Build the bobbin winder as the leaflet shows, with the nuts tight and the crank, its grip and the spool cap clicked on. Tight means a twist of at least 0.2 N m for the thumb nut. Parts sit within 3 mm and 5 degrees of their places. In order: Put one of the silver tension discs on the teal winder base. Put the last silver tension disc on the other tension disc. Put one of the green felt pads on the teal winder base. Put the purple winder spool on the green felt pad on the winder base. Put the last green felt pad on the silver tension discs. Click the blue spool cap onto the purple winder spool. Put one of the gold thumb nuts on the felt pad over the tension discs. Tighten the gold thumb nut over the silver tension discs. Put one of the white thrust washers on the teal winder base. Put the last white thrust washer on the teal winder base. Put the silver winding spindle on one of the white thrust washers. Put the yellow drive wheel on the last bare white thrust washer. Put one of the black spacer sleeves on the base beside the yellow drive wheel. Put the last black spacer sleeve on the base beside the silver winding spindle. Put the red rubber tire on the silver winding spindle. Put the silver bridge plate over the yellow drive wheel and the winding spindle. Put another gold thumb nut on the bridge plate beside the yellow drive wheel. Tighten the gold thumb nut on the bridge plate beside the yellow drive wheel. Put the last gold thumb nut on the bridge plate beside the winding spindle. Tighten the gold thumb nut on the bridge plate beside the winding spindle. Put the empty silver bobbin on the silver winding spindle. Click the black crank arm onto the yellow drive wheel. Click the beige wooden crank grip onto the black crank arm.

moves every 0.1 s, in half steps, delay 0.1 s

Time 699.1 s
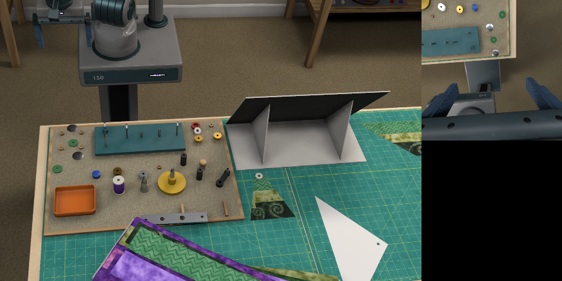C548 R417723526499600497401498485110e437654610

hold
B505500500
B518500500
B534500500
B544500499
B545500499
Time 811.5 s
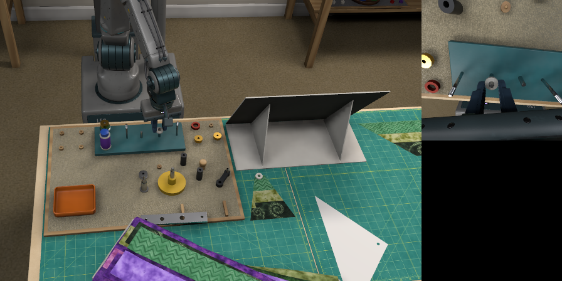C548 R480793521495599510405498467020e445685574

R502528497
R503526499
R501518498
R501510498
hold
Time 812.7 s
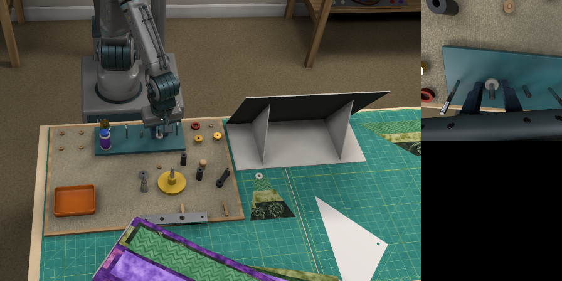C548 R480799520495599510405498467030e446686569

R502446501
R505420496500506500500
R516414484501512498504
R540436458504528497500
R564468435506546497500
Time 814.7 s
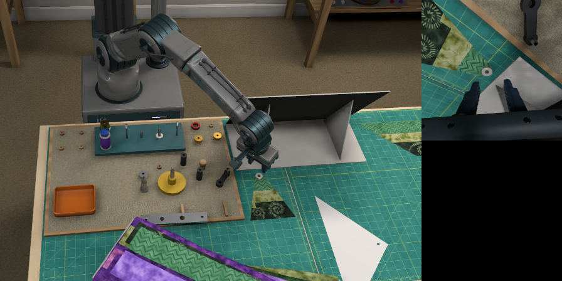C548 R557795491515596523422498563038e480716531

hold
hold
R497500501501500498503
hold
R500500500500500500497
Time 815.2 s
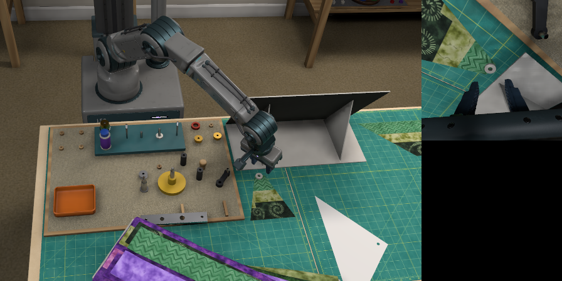C548 R558795491516596523422498563041e480717531

R500500500
hold
hold
hold
hold
R500518500500500500497
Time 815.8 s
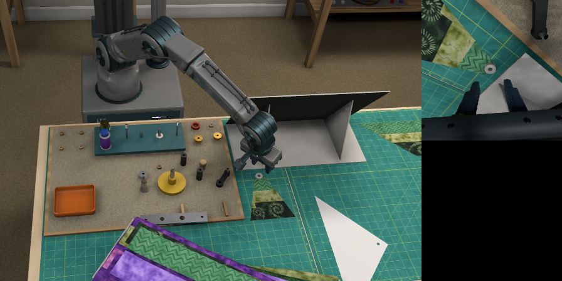C548 R558795491516596523422498563039e480717531

R501536498500500500496
R499544497
R498538499500500500497
R500524500
R500512500500500500497
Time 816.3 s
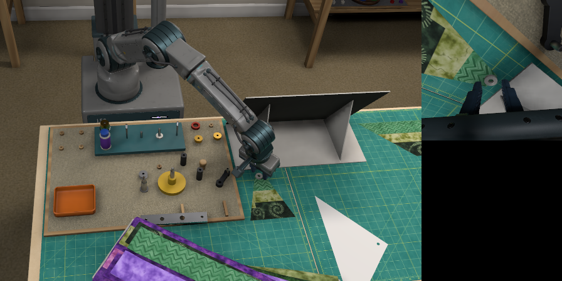C548 R558804491516596523422498563032e481719529

R500506500
hold
hold
R500502500500500500497
R500502500500500500496
R500502500500500500497
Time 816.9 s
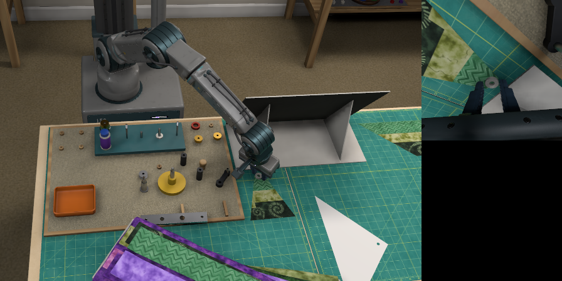C548 R558805491516596523422499563025e481719529

hold
R500502500502500501497
hold
hold
hold
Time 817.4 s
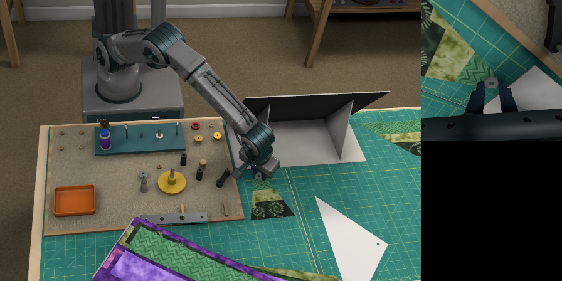C548 R559805491516596523422498563022e482720528

R498476499e492494502
R498446499e489486508
R499418502e489478515
R501408503
R500402500
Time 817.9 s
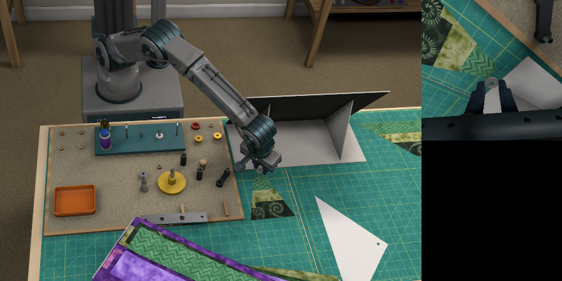C548 R558795491516596523422498563022e480717530

R494402499
R475404500
R452416503
R423454510
R403492517
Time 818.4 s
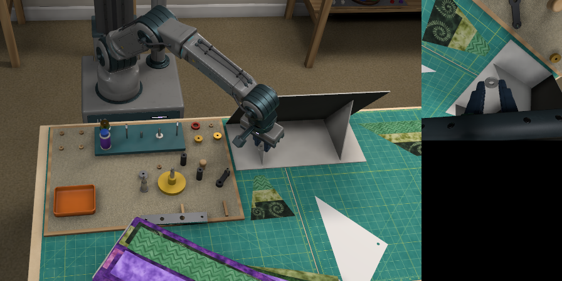C548 R551769491516596523422498563022e472707537

R392512524
R388516531
R384518538
R382518542
R381518543
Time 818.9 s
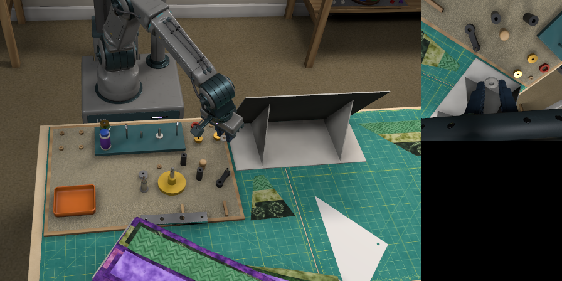C548 R522772499517596523422498563021e454693552

R381516543
R379518540
R378520537
R374522540
R377526543
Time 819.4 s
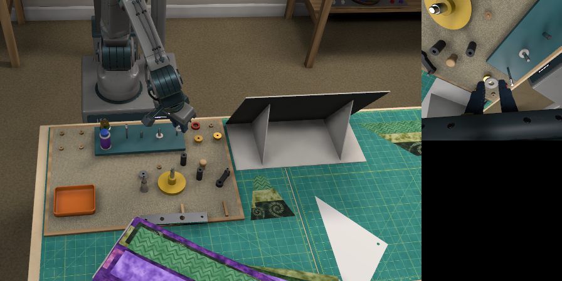C548 R491778510517596523422498563021e444686571

R392538540
R415548533
R451550518
R479544509
R495528502
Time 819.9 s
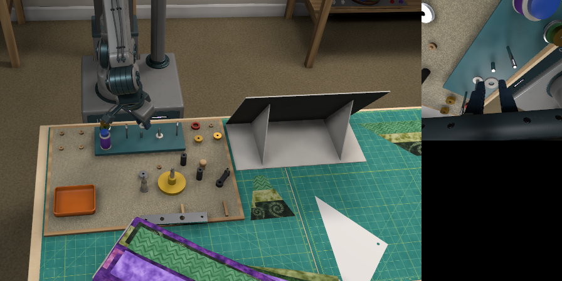C548 R469787518517596523422498563021e442685576

hold
R500500500
hold
hold
hold
R499504497
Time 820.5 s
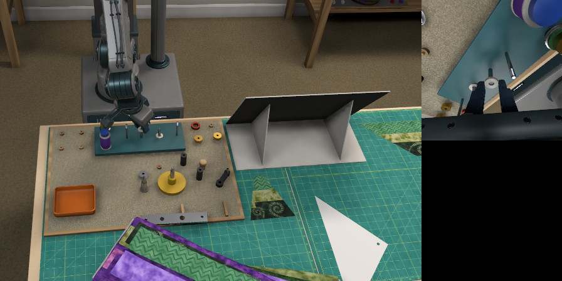C548 R469791518516596523422498563021e442685574

R500508496
R499508497
R500506500
R497504501
hold
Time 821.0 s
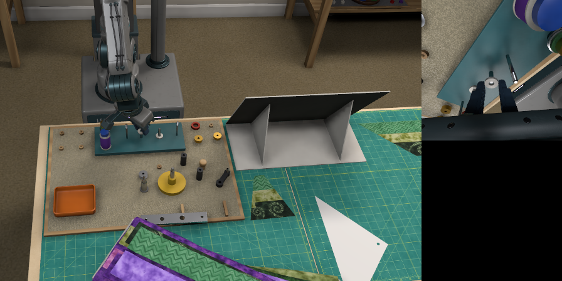C548 R468793518516596523422498563021e442685573

R499502497
R501504498
R503504499500500500497
R503502502
R503504502
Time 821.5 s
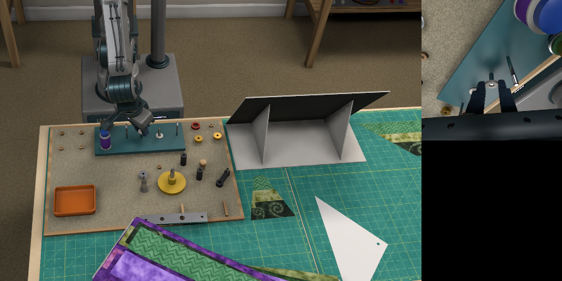C548 R468793517516596523422498563020e442686572

hold
R502506501
hold
hold
hold
hold
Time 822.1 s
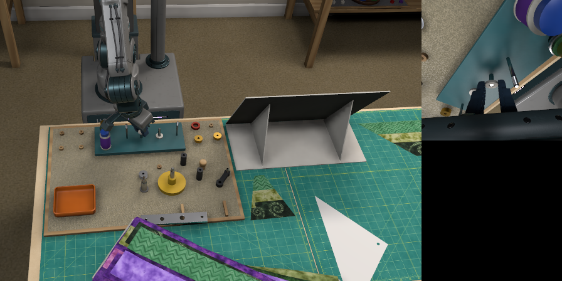C548 R468794517516596523422498563020e442686572

R502516501
R500530500
R501530503500500500500
R499514502
hold
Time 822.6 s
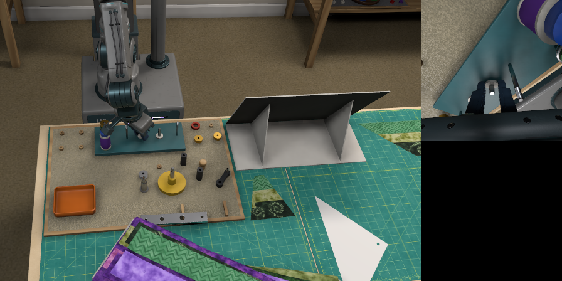C548 R468798517516596523422498563020e442686569

R502502501500500500510
hold
hold
hold
hold
hold
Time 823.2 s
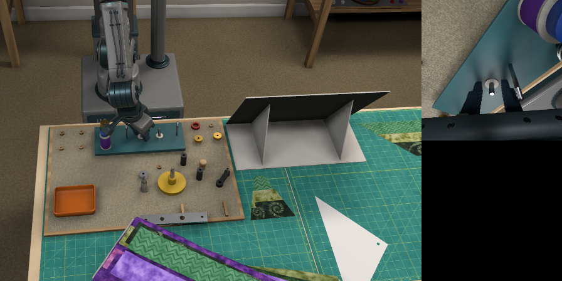C548 R468798517516596523422498563030e442686569

R499476493
R500454479497500501500
R504454440492502507500
R511468398486502513500
R517478372482502515500
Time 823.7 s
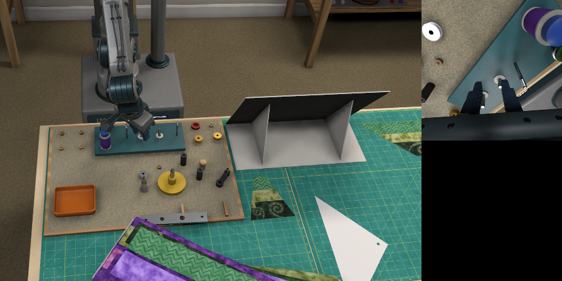C548 R469790505511598517423498564030e442687567

R521480369480502516500
R520480371480504516500e511526428
R518482379482504515500
R510490409484502512500
R504498445489500508500
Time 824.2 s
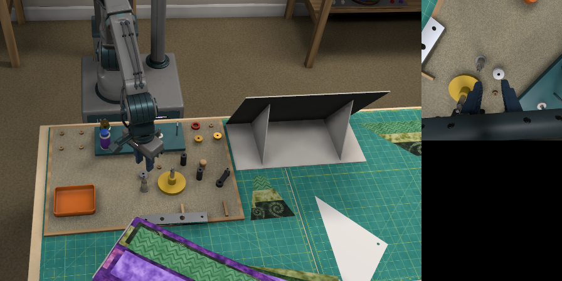C548 R474786476499600503425498566030e445692552

R500500475494500503500
R499502490
hold
hold
hold
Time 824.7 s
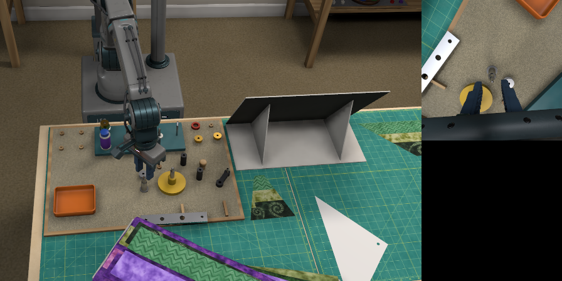C548 R474786471497600499425498566030e446694548

R500516500
R499532497
R498544499
R497544501
R499544502
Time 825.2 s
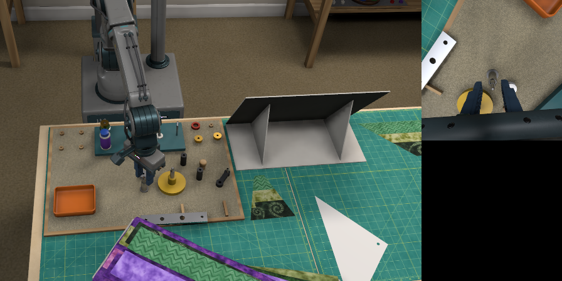C548 R474794471497600499425498566030e447696545

R500540500
R500526500
R500512500
hold
R498502499
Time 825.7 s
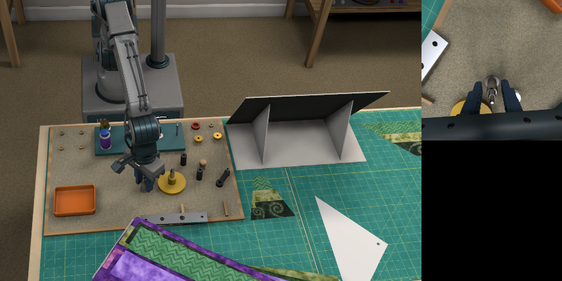C548 R474800471497600499425498566030e447697542

R498502499500500500478
hold
hold
hold
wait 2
R499478511
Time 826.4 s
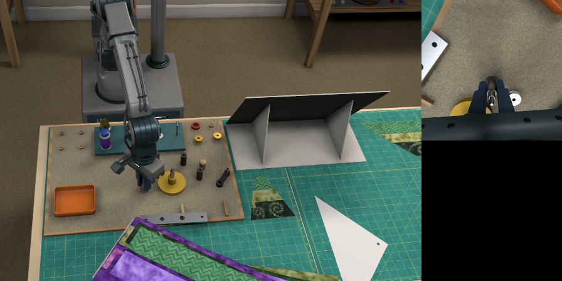C548 R474800471497600499425498566015e447697542

R497460526
R492460562
R489472597
R487478621
R485478629
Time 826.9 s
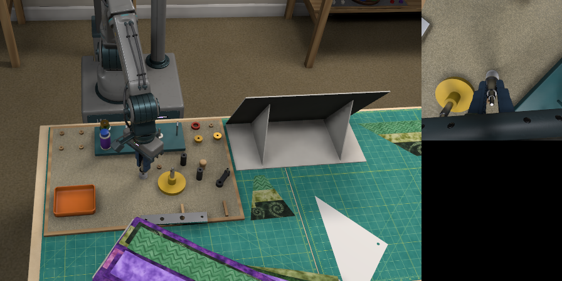C548 R471792489497600498425499566015e445689561

R484480626
R484480617
R488488590
R493500558
R497504526
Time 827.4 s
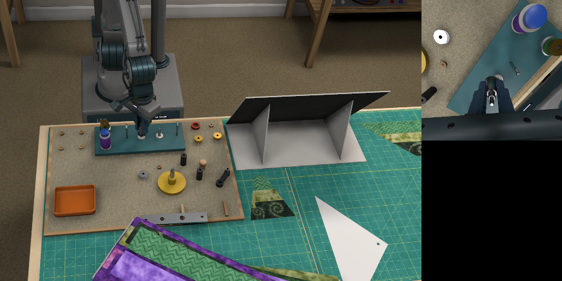C548 R468789515497600498425499566015e443684586

R500502509
hold
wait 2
R498502499
R498506499
R497506501
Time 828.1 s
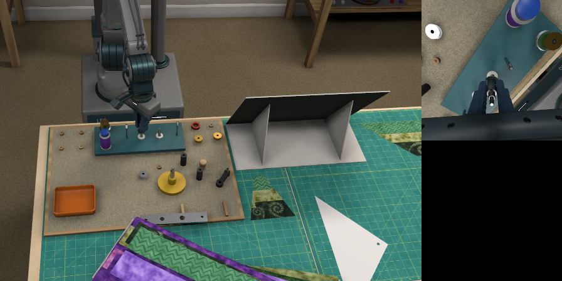C548 R468789517497600499425498566015e443684587

R499506502
hold
R500502500
R501502498
R501502498
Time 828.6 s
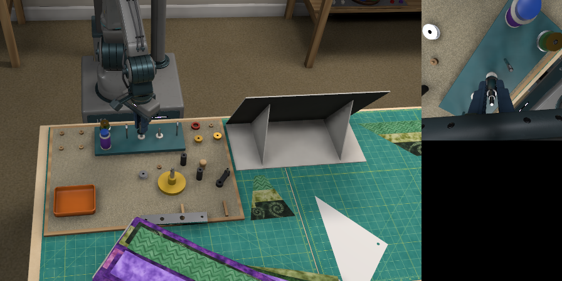C548 R468791517497600499425498566015e443684586

R503502499
R502502501
R502504501
R502506501
hold
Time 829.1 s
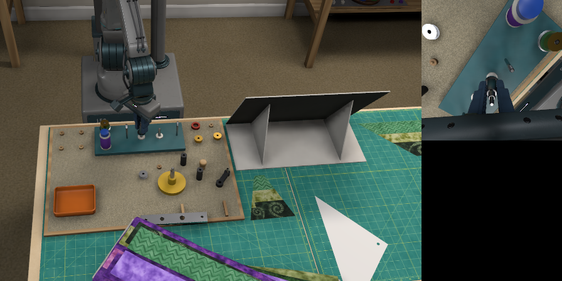C548 R468791517496600499425498566015e443684586

hold
hold
R500510500
R500520500
R500518500
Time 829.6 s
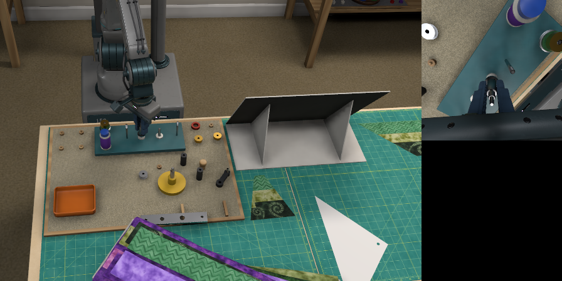C548 R468794517497600499425498566015e443684584

R500508500
hold
R501500498500500500515
R501500498500500500508
hold
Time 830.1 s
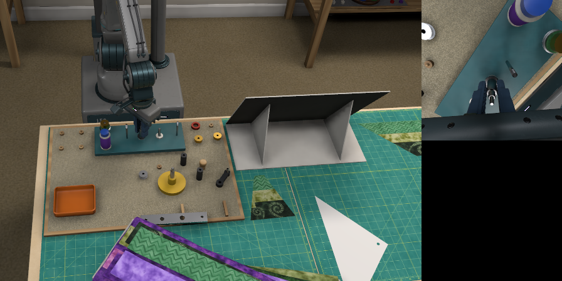C548 R468795516497600499425498566030e443684583

hold
hold
hold
R498480499
R497456496
R498430495
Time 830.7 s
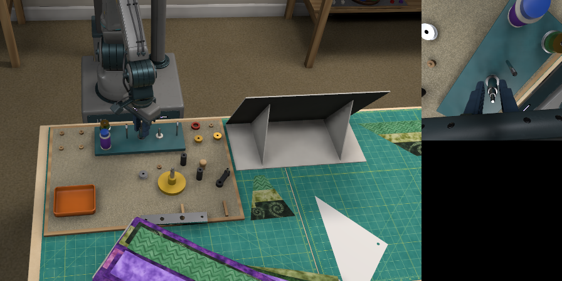C548 R468791516497600499425498566023e443684586

R502420488500500500503
R523438460
R543466428500500500504
R559486407
R566492404500500500504
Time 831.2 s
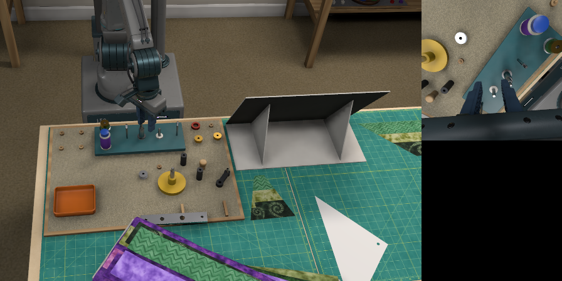C548 R476777503497600499425498566030e444685578

R567496402
R568500400500500500503
R559502407
R549504422
R530516450
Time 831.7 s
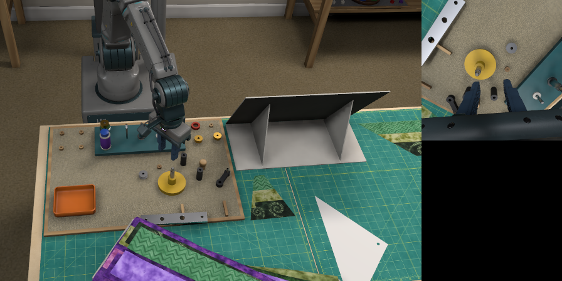C548 R492777479496600500425497566037e451692552

R513526477
R503520495
hold
hold
hold
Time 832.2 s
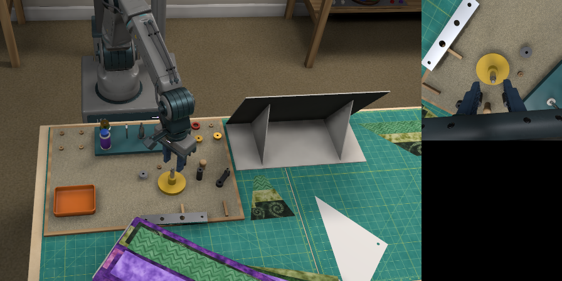C548 R493781476496600499425498566037e452694549

R500518500
R500536500e496506486
R497548501
R496548500
R497548501
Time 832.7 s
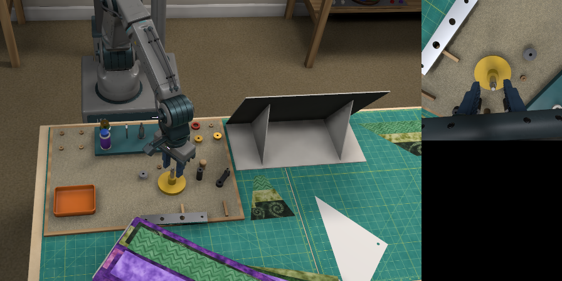C548 R493790476497600499425498566037e452696546

R500546500
R499544502
R500536500
R500524500
R499512502
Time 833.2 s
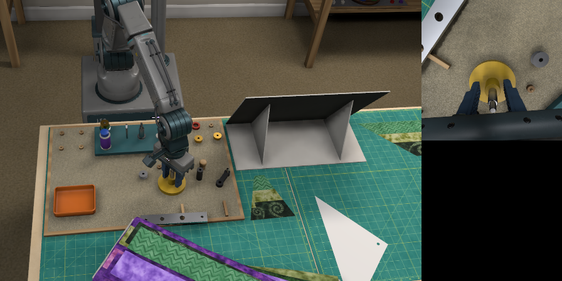C548 R493800476496600499425498566037e453698542

R499504502
hold
hold
R500500500500500500477
hold
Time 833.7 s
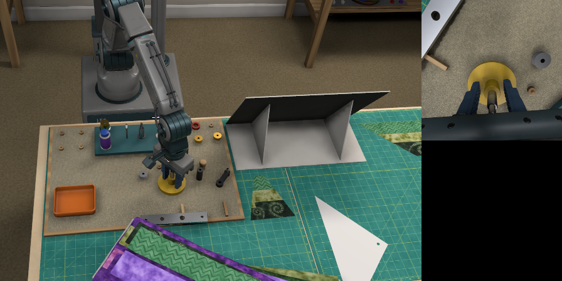C548 R493800476496600499425498566023e453698542

hold
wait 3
R500476500
R498452503
R492432523
R486430549
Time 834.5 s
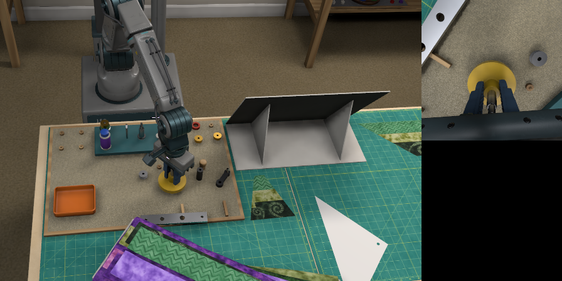C548 R493794477497600499425498566024e452695547

R478446584
R473466609
R470478619
R470480614
R468484606
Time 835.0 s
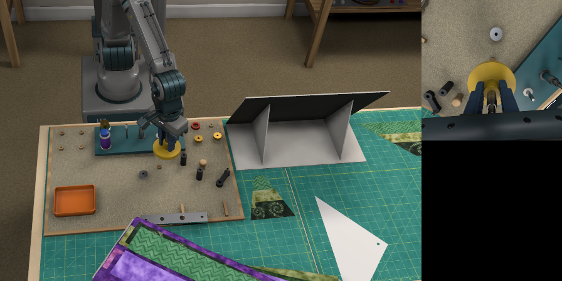C548 R486783501497600498425499566024e446685574

R470492593
R481512563
R492526530
R499522506
R499508502
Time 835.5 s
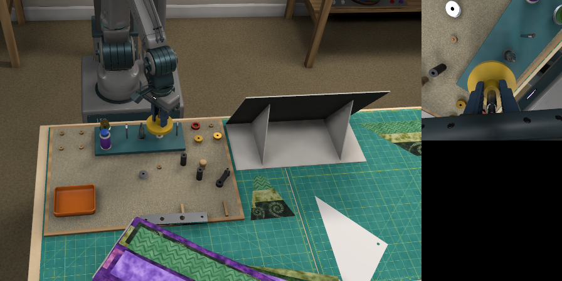C548 R481785518497600499425498566024e444684586

hold
hold
hold
R500504500
R499510502
R501510503
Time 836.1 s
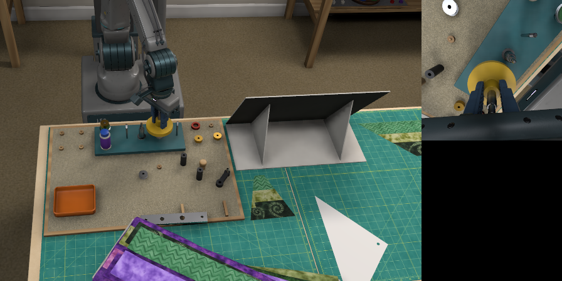C548 R481786518497600499425498566024e444684585

R501506503
R499504502
hold
hold
R501500498
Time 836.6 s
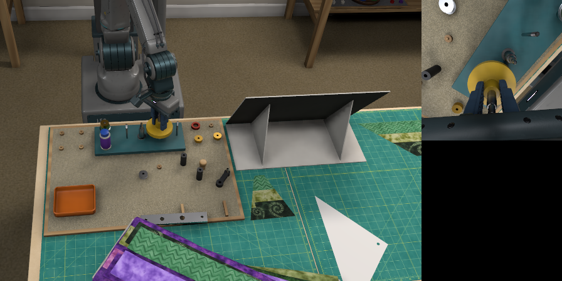C548 R481788519497600499425498566024e444684585

R502502501
R502504501
hold
R500502500
R500502500
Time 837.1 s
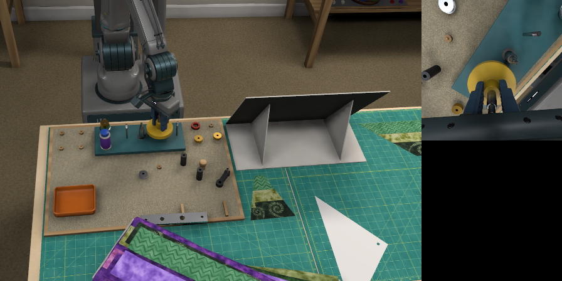C548 R481789519496600499425498566024e444684584

hold
hold
hold
R499520502
R499538502
R500532500
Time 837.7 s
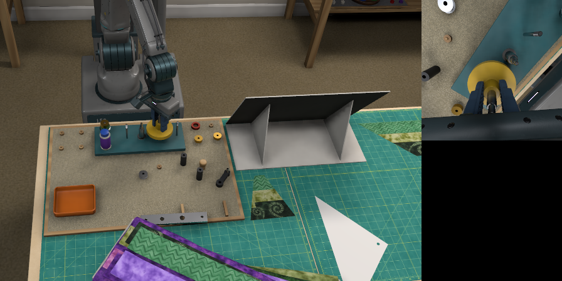C548 R481792519496600499425498566024e445684582

R500514500
hold
R498502499500500500514
R500500500500500500508
hold
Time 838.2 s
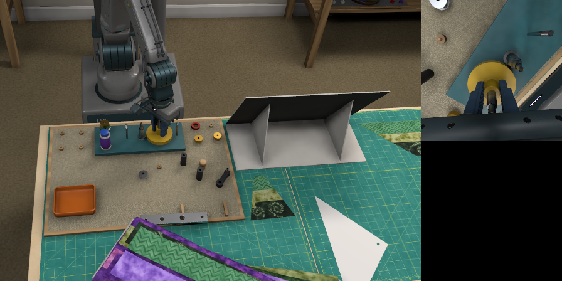C548 R481795519497600499425498566038e445684580

hold
hold
hold
R497476501
R497450501
R500428500
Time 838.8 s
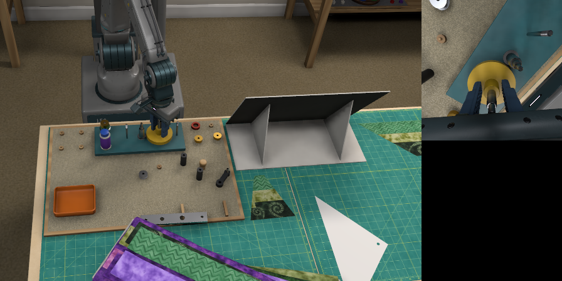C548 R481792519496600499425498566032e445684584

R504420497
R515428481
R530450464
R546496443
R555536430
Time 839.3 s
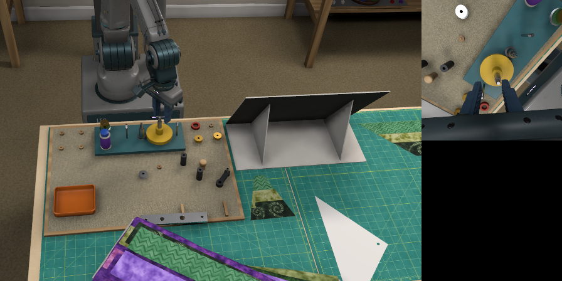C548 R485776514497600499425498566032e445684582

R560556426
R558556429
R547546446
R531536465
R513518485
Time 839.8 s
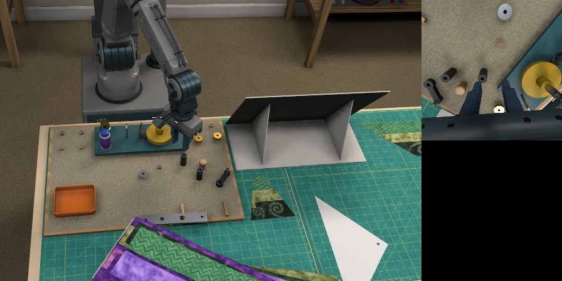C548 R499788497496600499425497566032e452690559

R503506495
hold
R500500500
hold
hold
R502518501
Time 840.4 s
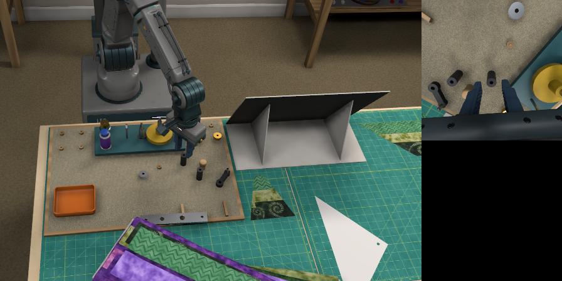C548 R500790496496600499425498566032e453690558

R503538502
R502546501
R500538500
R501524498
R501512498
